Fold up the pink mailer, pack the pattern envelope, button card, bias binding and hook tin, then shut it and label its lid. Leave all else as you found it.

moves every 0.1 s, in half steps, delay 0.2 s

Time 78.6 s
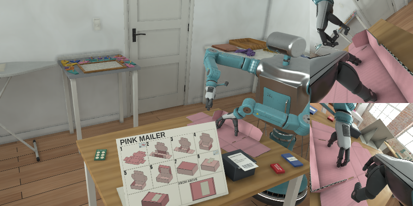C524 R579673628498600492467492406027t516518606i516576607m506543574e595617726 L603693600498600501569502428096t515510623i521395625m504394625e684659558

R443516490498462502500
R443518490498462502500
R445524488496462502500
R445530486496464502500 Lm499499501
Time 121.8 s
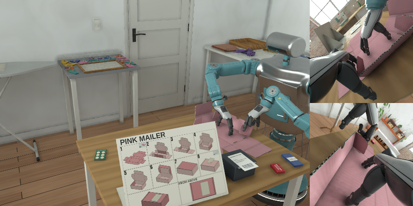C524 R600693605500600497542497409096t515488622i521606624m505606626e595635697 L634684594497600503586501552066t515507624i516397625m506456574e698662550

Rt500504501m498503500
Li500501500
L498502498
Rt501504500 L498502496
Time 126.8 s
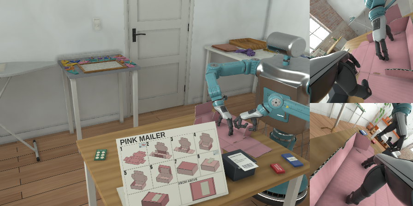C524 R600693605500600498542498409096t516491623i521606624m504606625e595635696 L614675566491600502598509481027t516483606i517424608m506456574e709645540

L469524452500538502500
Rm499503501 L465536452500536502500
L465550452500534502500
L471558462500524502500
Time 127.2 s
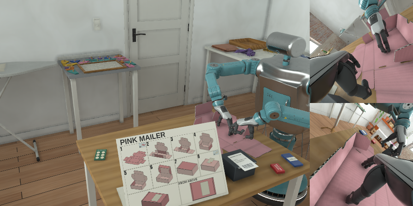C524 R600693605500600498542498409096t516491623i521606624m504607625e595635696 L607679556490599506589511455027t516483606i517424608m506456574e703647542

L480558477
L489542489498502500500
L496520494
Rt500502500
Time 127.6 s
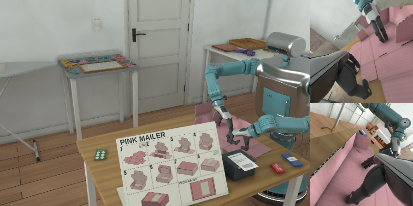C524 R600692605500600498542498409096t516491623i521606624m504606626e595635696 L602690550490599508581513443027t516483606i517424608m506456574e693650548

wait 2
L498502498
hold
Rm498503500
hold
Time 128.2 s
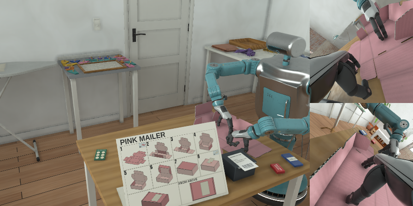C524 R600692605500600497542498409096t516491622i521606624m504607626e595635697 L602691550490599507581512443027t516483606i517424608m506456574e692651549

hold
hold
hold
Rm499503500
hold
hold
hold
hold
hold
hold
hold
hold
hold
Rm499502500
hold
hold
hold
hold
hold
hold
hold
hold
Rm499502501
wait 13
L496518502
L492534507
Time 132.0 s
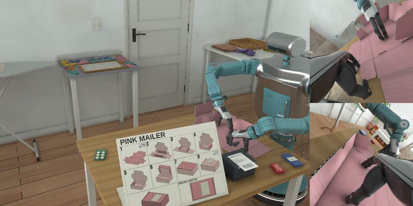C524 R600693605500600498542498409096t516491622i521606624m504607625e595635696 L602691550490599507581512443027t516483606i517424608m506456574e692651549

Rm499501501 L492532507
L492520507
L492510505
L494506506
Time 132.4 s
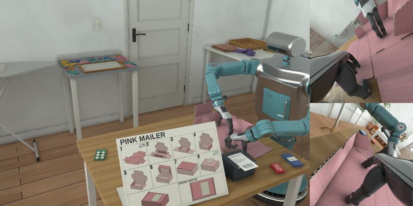C524 R600693605500600498542498409096t516491622i521606624m504607625e595635696 L600696551490599507581512443027t516483606i517424608m506456574e691653550

L494504506
L492504507
hold
hold
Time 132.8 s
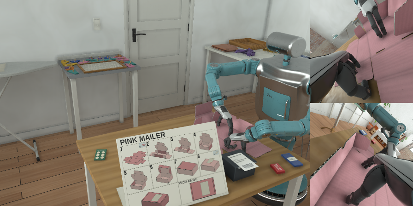C524 R600692605500600497542498409096t516491622i521606624m504606625e595635696 L600697552490599507581512443028t516483607i517424608m506456574e691653551

Lt500498500
Rm499502500
hold
Lt501498499
hold
Rm499502501 Lt501497499
hold
Lt501497499
hold
Rm499503500 L494504506
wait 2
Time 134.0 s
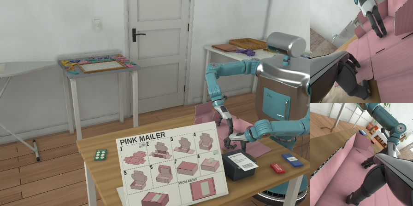C524 R600693605500600498542498409096t516491622i521606624m504606625e595635697 L600697552490599506581512443028t516483607i517424608m506456574e690653551

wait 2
Lt502497498
hold
L496496504507500508500
L496486504513502517500
L496476504518502523500e527512490
Rm500503501 L496472506518500525500
L495468510513500519500
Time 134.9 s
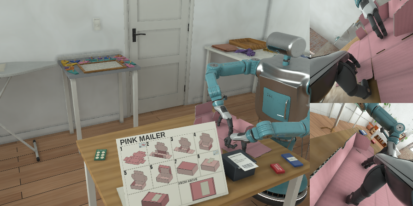C524 R600693605500600498542498409096t516491622i521606624m504606625e595635697 L600695552485598510580519443027t516482606i517424608m506456574e692655550

L491466515509500511500
L485464521504500506500t502500500
Rm500504500 L482466527
L478472529t501501500
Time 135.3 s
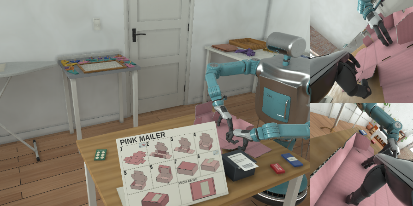C524 R600692605500600497542498409096t516491622i521606624m504606626e595635697 L599688553472594519577534446026t516481606i517424608m506456574e696656548

L478476531502500500500t501501500
L476482534
L476488534t501502500
L476498530496500494500
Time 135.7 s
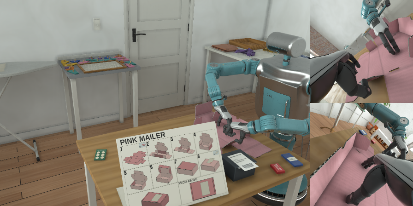C524 R600692605500600498542498409096t516491622i521606624m504606625e595635697 L595681559471593520576535446026t516481606i517424608m506456574e694654549

L477510524491500485500
Rt499502500 L481518519487500479500t501503501
L481524517484500477500t500503501
L477530524489500485500
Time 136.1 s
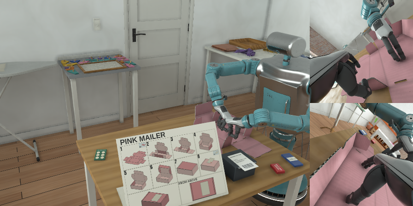C524 R600692605500600498542498409096t516491622i521606624m504606625e595635697 L591678565475595517578530445026t517481606i517424608m506456574e689651551

L472528532
L474524532t499501500
L478528529
L480532525
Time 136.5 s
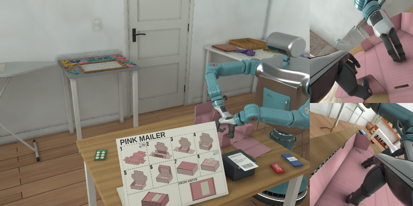C524 R599693605500600498541498409096t516491622i521606624m504607625e595635697 L587683570486598510580517443029t517484607i517424608m506456574e681648556

L483534521t500500499e487506515
L487534515
L489532511t500499499
L492524507
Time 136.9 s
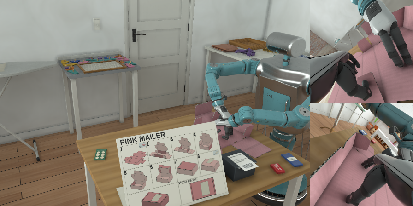C524 R599693605500600498542498409096t516491622i521606624m504607625e595635697 L583689576486598510580517443029t516484607i517424608m506456574e678650560

Rm499503500
hold
hold
L503486492
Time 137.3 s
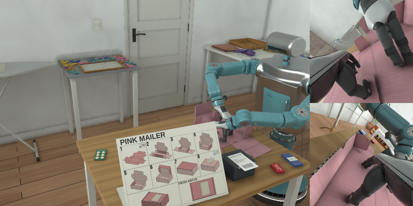C524 R599693605500600498542498409096t516491622i521606624m504607625e595635697 L581693578485598510580518443028t516483606i517424608m506456574e677652562

L511466483
L518452471
Rt499501500 L526452462
L533460452
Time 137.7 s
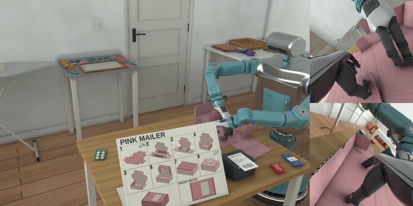C524 R600693605500600498542498409096t516491622i521606624m504607625e595635696 L582689576485598510580518443027t516483606i517424608m506456574e678650560

L538468441
L550474441500506496500
Rm500502500 L563476446498516494500
L575482451496524494500e540484467
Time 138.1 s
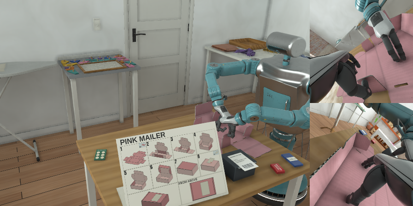C524 R600693605500600498542498409096t516491622i521606624m504607625e595635696 L589680566485598510580518443027t516483606i517424608m506456574e684647554

L583490457496528494500e546488469
Rt498502501 L590502464498532494500e548498471
Rm500502501 L593514474500534496500e550508475
L591522478500536498500
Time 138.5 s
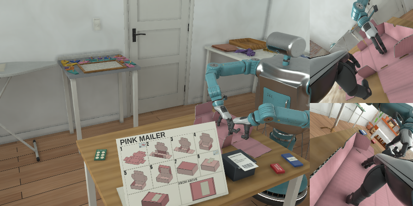C524 R600693605500600498542498409096t516491622i521606624m504607625e595635696 L605676556490599508571513431027t516483606i517424608m506456574e693644547

Rm500503501 L589524480500536498500
L583536487502532498500
Rt499502500 L574550491502526498500
L550556497500518498500
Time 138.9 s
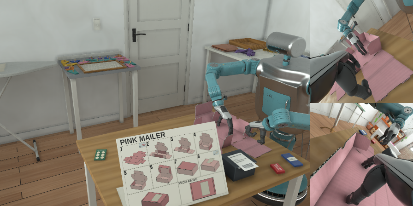C524 R600693605500600498541498409096t515491623i521606624m504606625e595635696 L625679551493599510552512415027t516483606i517424608m506456574e704647542

L526552502
L508536503
hold
hold
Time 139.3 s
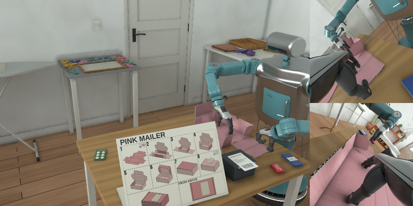C524 R600692605500600498541498409096t516491623i521606624m504606625e595635697 L636689550495599510540512409027t516483606i517424608m506456574e712652541

hold
L500502498
hold
hold
hold
Rm500503500
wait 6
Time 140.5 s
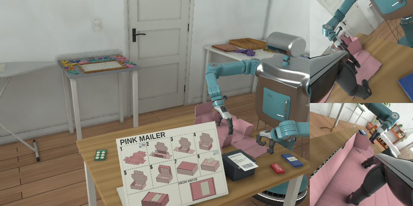C524 R600693605500600498541498409096t516491622i521606624m504606625e595635696 L637691550495599510540512409027t516483606i517424608m506456574e712652541

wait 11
L494520502502502500500
L488536505
Rt500501500 L488532505500502500500
L490518505
L492508507
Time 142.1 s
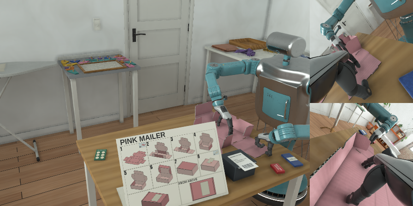C524 R600693605500600498541498409096t516491622i521606624m504607625e595635696 L635695551495599511539512409027t516483606i517424608m506456574e711654542

L494504506
L494502506
L494504506
Lt500499500
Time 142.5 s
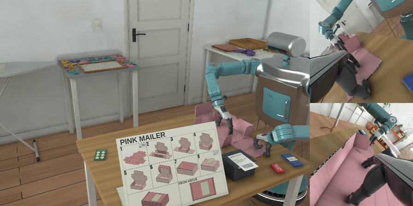C524 R600693605500600498542498409096t516491622i521606624m504606625e595635696 L634697553495599511539512409028t516483607i517424608m506456574e710655542

L496504504
hold
Lt499498499
Lt499497499
Lt498497499
hold
Rt499502500 Lt498497499
hold
hold
Lt498496498
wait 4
Rm500502501
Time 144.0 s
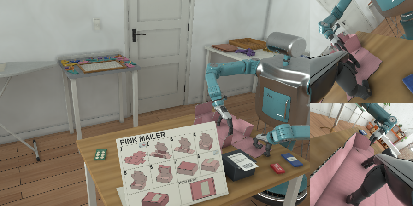C524 R600693605500600498542498409096t516491622i521606624m504606625e595635697 L634697552495599510540511409028t516483607i517424608m506456574e710655542

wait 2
L497500508497498514500e526500492
L497496508494496528500t498496498e551502489
L497494508490498535500
Rm499503500 L497494508488496533500
L497496508488492533500
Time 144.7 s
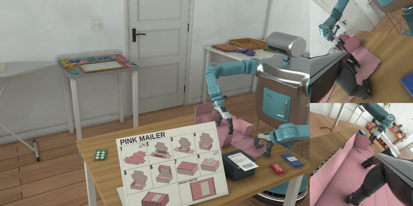C524 R600692605500600497542498409096t515491622i521606624m504606626e595635697 L634696552483598506540513409028t516483607i517424608m506456574e716655541

L495498508488488529500
L490500507491478519500
Rm500504500 L488500505497468508500
L486500505500464502500
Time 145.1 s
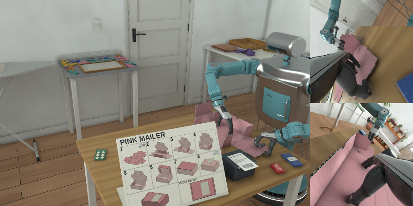C524 R600693605500600498542498409096t515491622i521606624m504606625e595635697 L634695552463593495545513411027t516483607i517424608m506456574e728656540

Rt500501500 L486500503502464500500
L488500503502464502500
L488498503502464502500
L488496501508468497500t499498498
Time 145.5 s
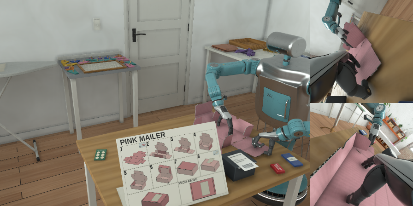C524 R600693605500600498542498409096t515491622i521606624m504606625e595635697 L632695551464592484566513426027t515482607i517424608m506456574e733655539

Rt501501501 L488496501512474493500
L490496505513490491500t500498498
L492494507513506491500
L493492509511516491500t502498498
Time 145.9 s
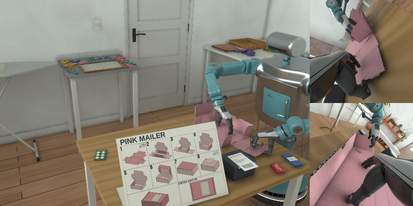C524 R599693605500600498541498409096t515491622i521606624m504606625e595635697 L631695550471594482580514442027t514482606i517424608m506456574e734654539

Rm501505500 L493492509511518491500
L493492509513518491500t502499499
L493490510513518491500
L493490510513518491500
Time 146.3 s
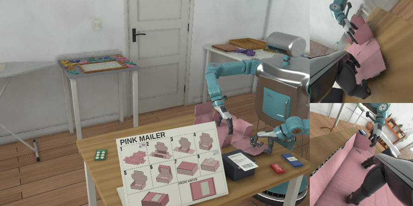C524 R599693605500600498542498409096t516491623i521606624m504606625e595635696 L631693551476597493575514435026t515482606i517424608m506456574e730654539

L495490510514518493500
L493488512511518491500t502499499
L493486512511518491500e464492500
L493486514511518491500
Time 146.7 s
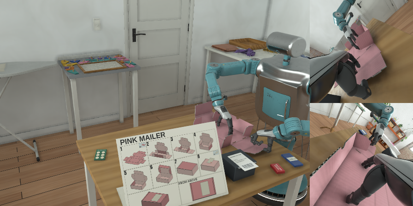C524 R599693605500600498541498409096t516491623i521606624m504606625e595635696 L632691552482598504567516427027t515482606i517424608m506456574e724655539

L493488514511516491500
Rm500504501 L489480519512510495500t501499499
L483474523510504501500
L480474529
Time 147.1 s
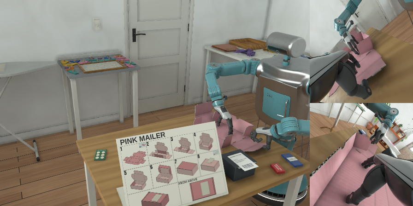C524 R599693605500600498541498409096t516491623i521606624m504607625e595635696 L631687554488598513559518421027t516482606i517424608m506456574e717653540

Rm500504500 L476478534t501500499
L474482536
L474488536
L474496536
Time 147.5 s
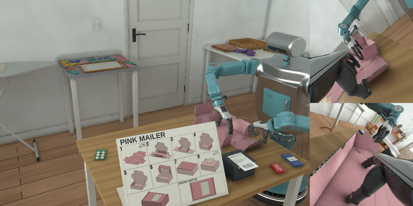C524 R599692605500600497541498409096t516491623i521606624m504607626e595635697 L627681560487598516558520421026t516482606i517424608m506456574e714652540

L476504534
L478512528t500501500
Rm500503499 L481514523
L489512513t499502500
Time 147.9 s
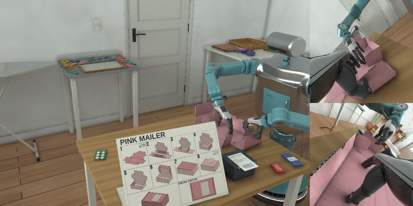C524 R599692605500600498541498409096t516492623i521606624m504607626e595635697 L623680567488598516558521421026t517482606i517424608m506456574e709652542

Rt501501500 L494506504
hold
Rm500502500 Lt499500499
Rm500502501
hold
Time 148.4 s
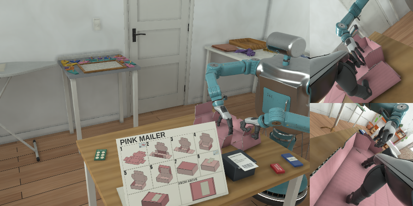C524 R599693605500600498542498409096t516491623i521606624m504607625e595635696 L621682570488598517558521421028t517483607i517424608m506456574e707654543

Lt499500499
Rm500501501
hold
hold
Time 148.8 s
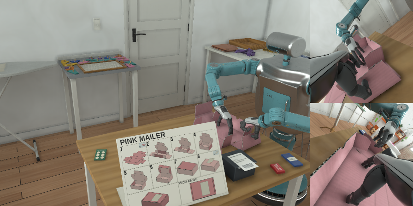C524 R599693605500600498542498409096t516491622i521606624m504607625e595635696 L621682570487598517558521421027t516483606i517424608m506456574e707654543

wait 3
Lt499501500
hold
Rm501501501
Rm501500501
hold
hold
Lt500499499
hold
hold
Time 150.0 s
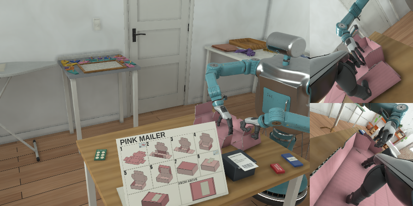C524 R599693605500600498542498409096t516491622i521606624m504607625e595635696 L621682570487598517558521421028t516484607i517424608m506456574e707654543

hold
L505506490498502498500i500502500
L513508479494504494500i500505500
L516508475492504495500
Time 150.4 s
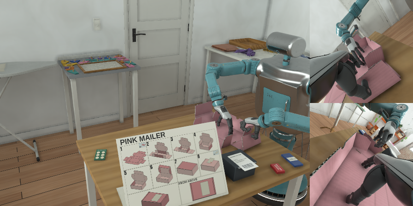C524 R599693605500600498542498409096t516491622i521606624m504607625e595635696 L621682570487598517558521421027t516482606i517424608m506456574e707654543

Rm500499500 L514508475492502495500t500501500i500505500
L514508475494502494500i501505500
L512508475494504494500i501505500e504486496
Rm500499501 L509506483i500505500
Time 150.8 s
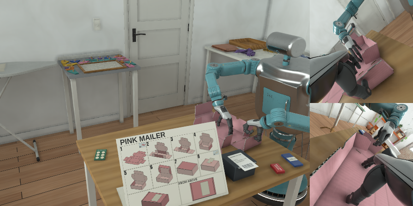C524 R599693605500600498542498409096t516491622i521606624m504607625e595635696 L624683565491599512557515419024t516482606i517429608m506456574e708652542

L502502494498500498500i500505500
Li500505500
L498500500i500505500
Li500505500
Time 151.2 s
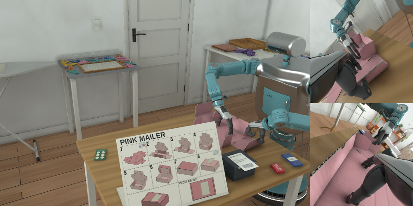C524 R600693605500600498542498409096t516491622i521606624m504607625e595634696 L626684561494599509556511418022t516483606i517435608m506456574e709651541

Li501505500
Rm501499502 Li501505500
Li501505500
Li500505500
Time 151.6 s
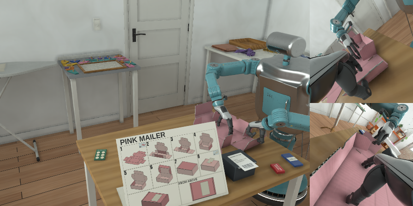C524 R600693605500600498542498409096t516491622i521606624m504607625e595635696 L626684562494599509556511418019t516483607i518441608m506456574e709651541

Li500505500
Lt500497500i500501499
Lt501494499i501503497m500500497
Rm500499501 Lt501490498i501506495
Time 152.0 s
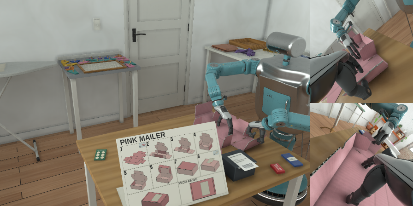C524 R599692605500600497542498409096t516491622i521606624m504607626e595635696 L626684562494599509556511418016t516483607i519447608m506456574e709651541

Lt501491498i501506495m500500497
Lt501492498i502508497m500500497
Rm500498501 Lt501492498i501507498m500500497
Lt501492498i501507498m500500497
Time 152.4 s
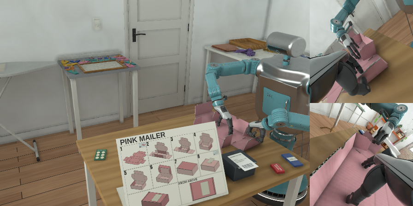C524 R599692605500600497542498409096t516491622i521606624m504607626e595635696 L626684562494599509556511418005t516474605i520452604m507456571e709651541

Lt501492498i501506497m500500497
Lt501492497i501507496m500500497
Li502508494m500500497
Lt501495495m500500497
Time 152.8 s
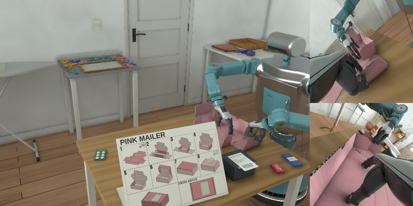C524 R600692605500600497542498409096t516491622i521606624m504607626e595635696 L626684562494599509556511418000t517468606i520454605m507456567e709651541

Lm500499498
Rm500498500
hold
hold
Rm501498501
